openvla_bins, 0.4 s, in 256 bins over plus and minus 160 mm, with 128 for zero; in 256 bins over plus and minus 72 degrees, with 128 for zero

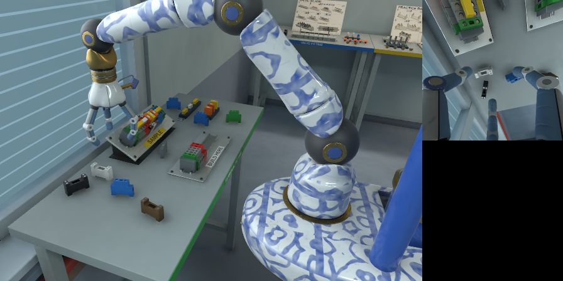R -262 -19 845, -3 87 50, 40 47 -79, 81, tips 0 -49 147, 42 24 147, -42 24 147. Base. Camera 551, 4 -87 -49

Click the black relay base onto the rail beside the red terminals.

63 161 109 129 105 114 147 128 128 128 128 128 128 128 128 128 128 128 128
